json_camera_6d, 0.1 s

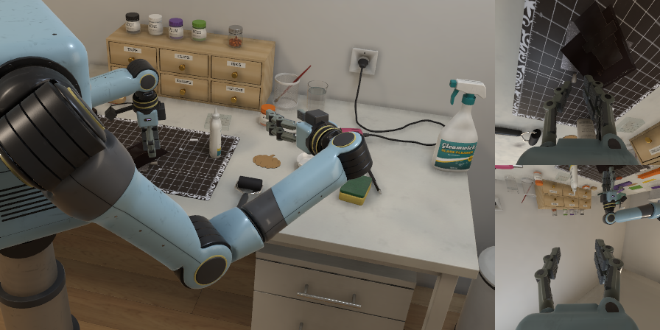R 79 -99 1231, -44 -36 82, -90 21 -39, 60. L -260 -40 1610, 0 79 61, -18 -60 78, 22. Camera 906, 4 -84 -55
{"right": {"position": [0.079, -0.099, 1.231], "rotation": [0.031, 0.911, 0.412, -0.899, 0.206, -0.387], "gripper": 0.060}, "left": {"position": [-0.260, -0.040, 1.610], "rotation": [-0.984, 0.112, -0.137, -0.176, -0.603, 0.778], "gripper": 0.022}}

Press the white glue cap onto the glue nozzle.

{"right": {"position": [0.079, -0.099, 1.231], "rotation": [0.031, 0.911, 0.412, -0.898, 0.206, -0.388], "gripper": 0.060}, "left": {"position": [-0.262, -0.026, 1.617], "rotation": [-0.998, 0.000, -0.067, -0.052, -0.633, 0.772], "gripper": 0.022}}
